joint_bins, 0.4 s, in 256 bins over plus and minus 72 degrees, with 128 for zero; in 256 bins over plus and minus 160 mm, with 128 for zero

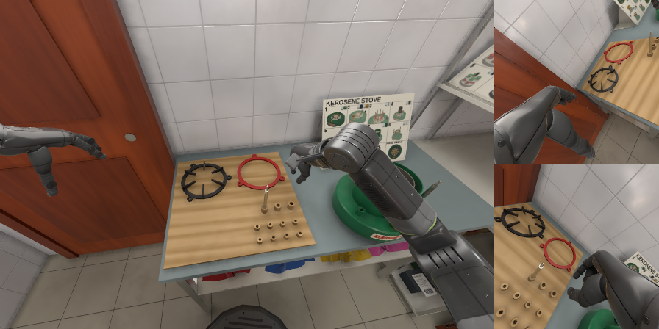R joints 47 30 -40 120 39 -95 34, 455 -104 214, 4 1 -100, 93 37 4, 10, tips 15 29 125, 15 65 125, 6 44 74, -10 40 66, -21 40 59. L joints -1 67 39 123 83 -96 7, 333 417 313, 1 0 -100, -97 26 0, 96, tips 15 12 123, 21 -106 124, 4 -106 125, -13 -107 122, -28 -104 102. Torso joints 387. Base. Head 5 45. Camera 72 9 631, 70 6 -71, 9 -100 0

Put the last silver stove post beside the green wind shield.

129 115 117 120 122 134 125 25 128 128 128 128 128 128 128 128 128 128 128 128 128 128 128 128 128 128 128 128 128 128 255 128 128 128 128 128 128 128 128 128 128 128 128 128 128 128 128 128 128 128 128 128
